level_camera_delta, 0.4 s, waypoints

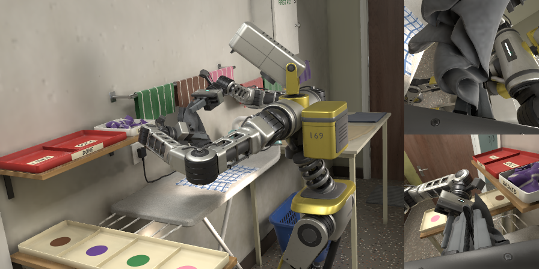R -69 294 1598, -64 26 -73, -75 0 66, 8. L -37 384 1525, 80 27 54, 56 -64 -52, 4. Base. Camera 1513, -2 24 97, 99 10 0

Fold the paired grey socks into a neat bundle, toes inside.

R500509503500500500498 L488470462469478460496 B500500500
